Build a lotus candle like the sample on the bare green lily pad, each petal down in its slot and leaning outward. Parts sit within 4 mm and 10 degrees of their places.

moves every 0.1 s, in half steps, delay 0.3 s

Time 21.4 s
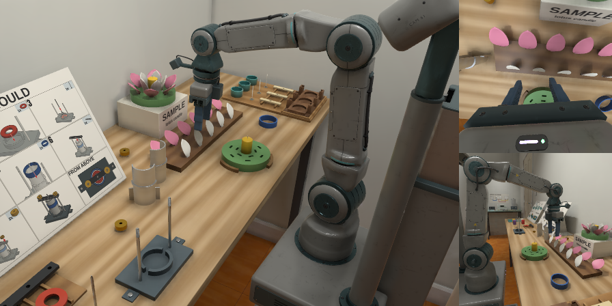C532 R483643513497600501530500595057e561568473

R468550505500512504500
R491544501501508503500
R497532501501506503500
R500514500
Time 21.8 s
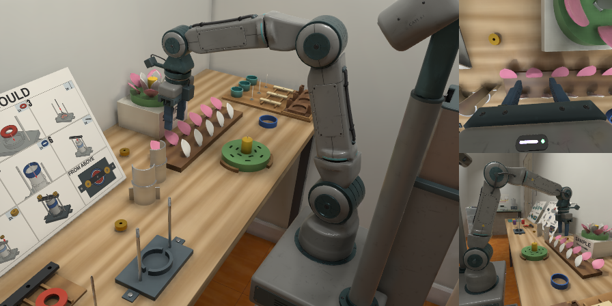C532 R468648515495600502541500591057e550571480

hold
R500500500
hold
hold
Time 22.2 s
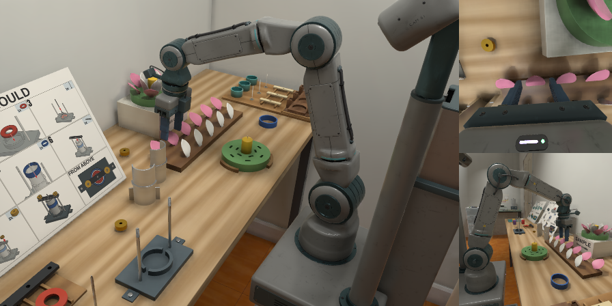C532 R467654515493600503544501590057e549571480

R500504500
R500510500500500500496
R500518500
R502524501
R499522502
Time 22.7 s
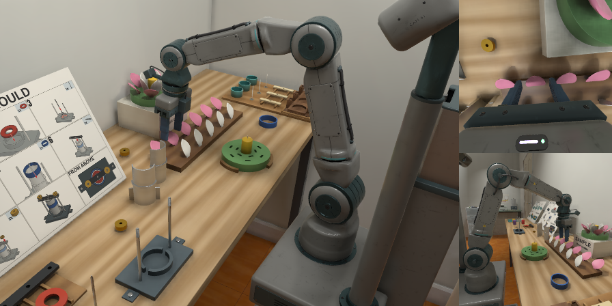C532 R467655515493600503544501590053e549571480

R499514502
R500506500
R500502500
hold
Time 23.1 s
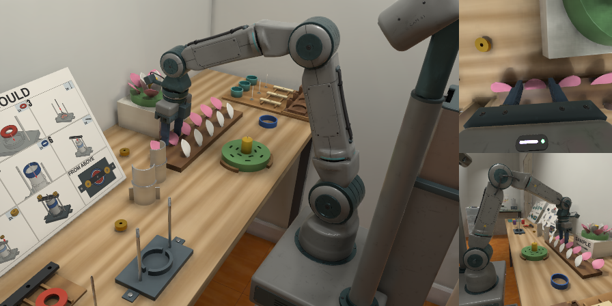C532 R467659515493600503544501590053e548572481

hold
R501500498
R501500496500500500496
hold
R501500498500500500496
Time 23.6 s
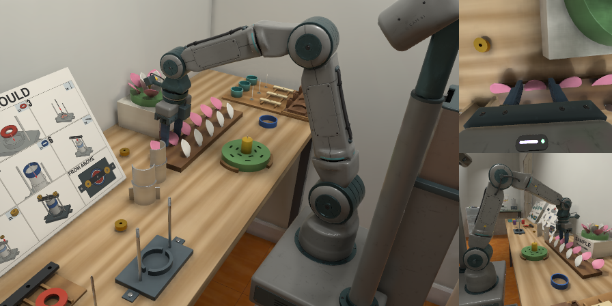C532 R467659515493600503544501590053e548572481

R500500500
R500500500500500500496
hold
hold
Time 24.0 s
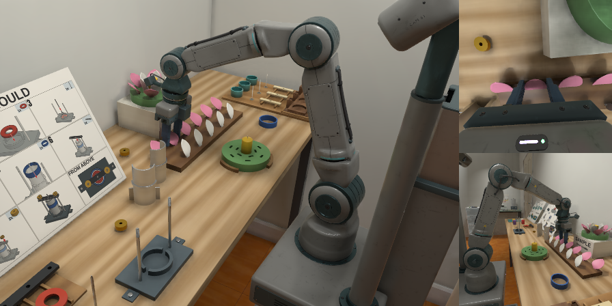C532 R467659515493600503544501590044e548572481

hold
R500494500
R499488502
R499480502
R499474502
R500466500
R500458500
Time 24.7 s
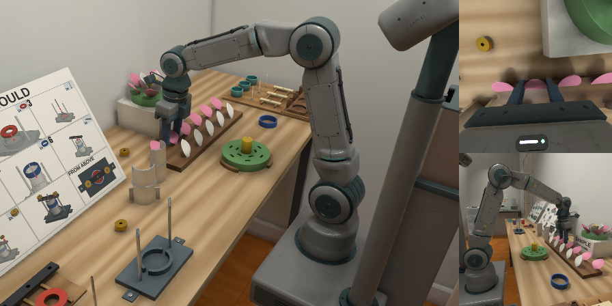C532 R467657515493600503544501590044e549572480

R500456500
R501458498
R501466498
R501472498
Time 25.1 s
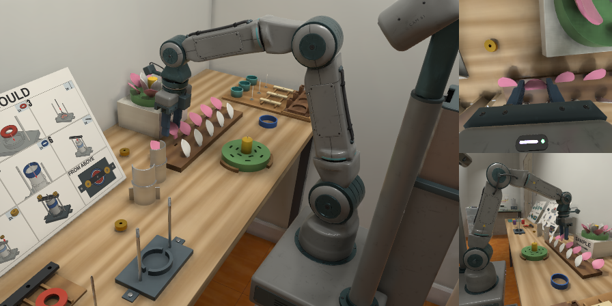C532 R467649515493600503544501590044e550571479

R500480500
R500488500
R500494500
hold
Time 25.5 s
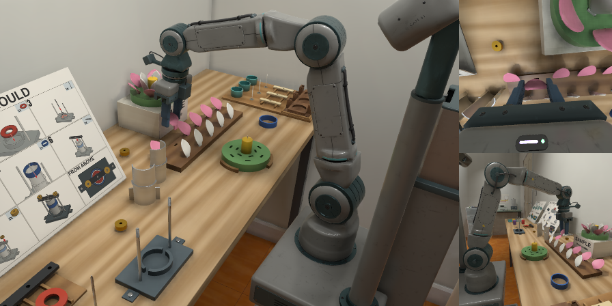C532 R467643515493600503544501590044e551571479

R500500500
hold
R502500501
R511496498
R523492496
R542490497501500503500
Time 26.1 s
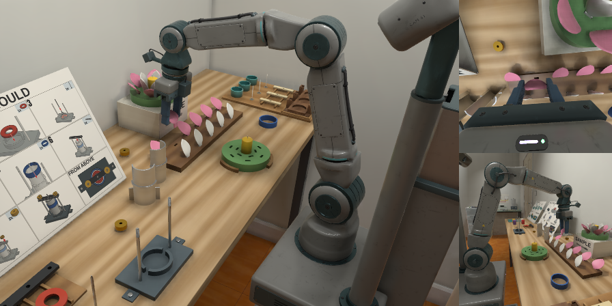C532 R467642515493600503544501590044e551570478

R561492498
R581494497501500503500
R589496496503500503500
R597498499503500503500
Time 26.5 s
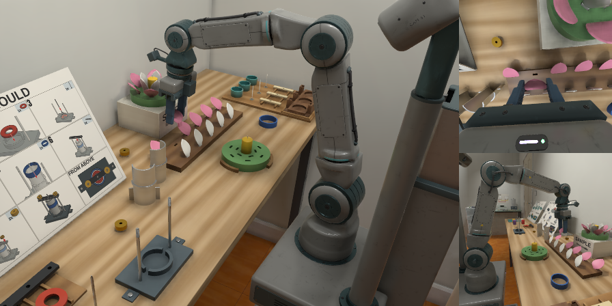C532 R473641514492600503544501590044e559568474

R597502499502500505500
R594514500
R584526499501500503500
R552544499501500503500
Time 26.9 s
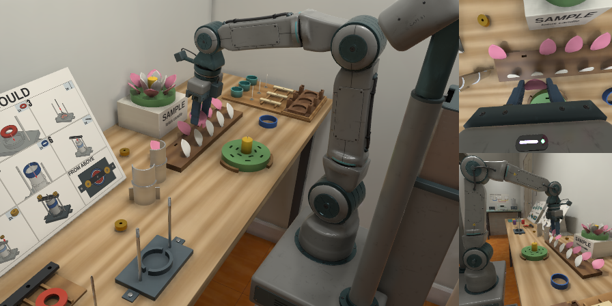C532 R492640514489599505544500590044e575567464

R522554498
R503548499502500501500
R500530500
R500514500
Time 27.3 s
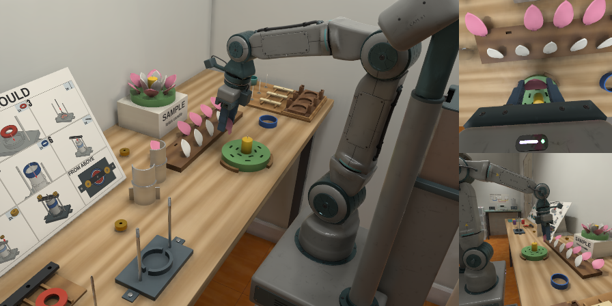C532 R506647513487599506544501590044e582567458

hold
hold
hold
hold
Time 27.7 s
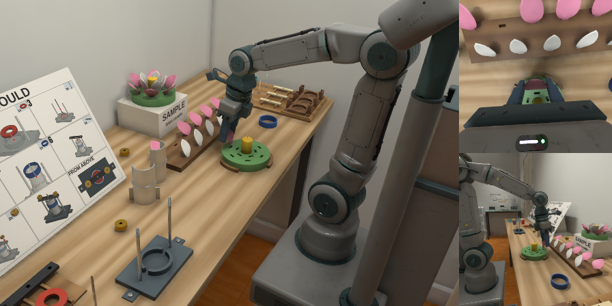C532 R506653513486599506544500590044e582567459

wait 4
R500502500499500502500
hold
R502504501500500504500
R503506499
R503506499
R500506500499500502500
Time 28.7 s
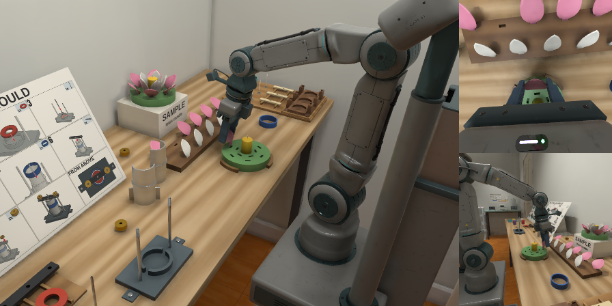C532 R506653513485599506544501590044e582567458

hold
hold
hold
hold
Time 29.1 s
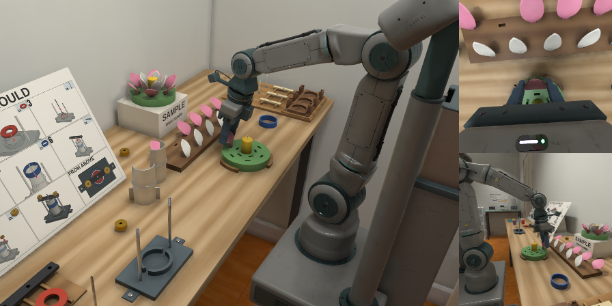C532 R506654513483598506544502590044e583567458

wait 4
R501502498
R501506498
R500506500
R499508502
R500508500
R500506500
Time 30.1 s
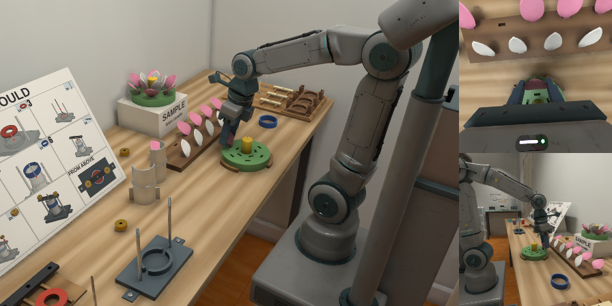C532 R506655513483598506544502590044e582567458

R500504500
hold
hold
hold
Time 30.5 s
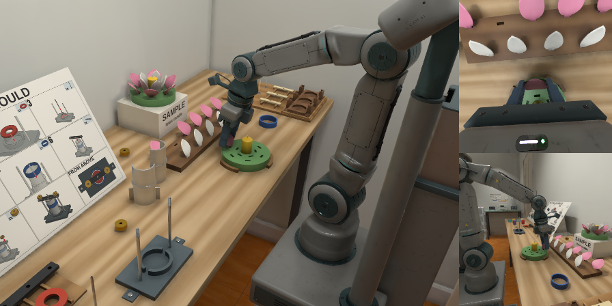C532 R506656513483598506544502590044e582567459

R502500501500500500514
R502500501500500500507
R500500500
hold
hold
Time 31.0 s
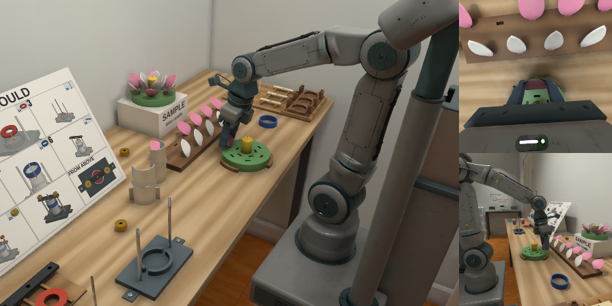C532 R506657513483598506544502590058e582567459

hold
R500490500
R500480500
R501464498
R500450500e507502483
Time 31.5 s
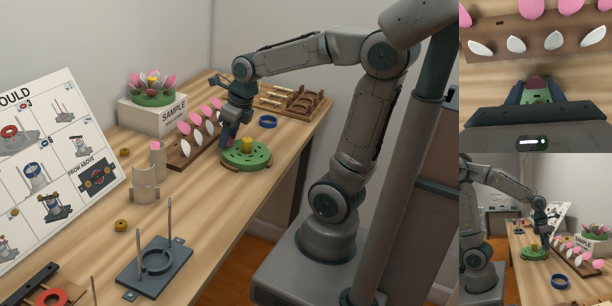C532 R506657513483598506544502590051e582567459

R489436496
R473434492499500497503
R446456485498500495500
R422482480498500495500
